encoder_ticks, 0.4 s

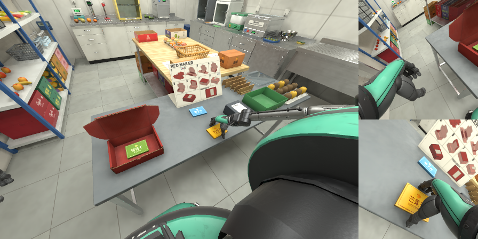R joints -14 91 -27 100 48 -14 42, 387 -469 15, -2 -1 -100, 100 3 -2, 96, tips 15 -10 124, 21 102 125, 4 105 124, -13 102 121, -27 96 107. L joints -34 68 33 121 69 -55 23, 411 371 182, -2 -19 -98, -100 0 2, 36, tips 15 -21 124, 21 -72 125, 4 -73 125, -13 -73 122, -27 -75 110. Torso joints 314. Base. Head -28 44. Camera 98 -38 590, 60 -33 -73, -46 -89 3
1892,3081,1745,3191,2593,1889,2525,96,15,-10,124,21,102,125,4,105,124,-13,102,121,-27,96,107,1656,2826,2418,3427,2833,1418,2305,36,15,-21,124,21,-72,125,4,-73,125,-13,-73,122,-27,-75,110,314,0,0,2048,1734,2547

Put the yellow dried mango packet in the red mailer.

1891,3081,1745,3193,2603,1882,2515,84,15,-4,125,21,94,126,4,96,125,-13,93,121,-27,88,109,1656,2827,2418,3427,2833,1417,2307,36,15,-21,124,21,-72,125,4,-72,126,-14,-74,122,-27,-75,110,313,0,0,2048,1735,2547
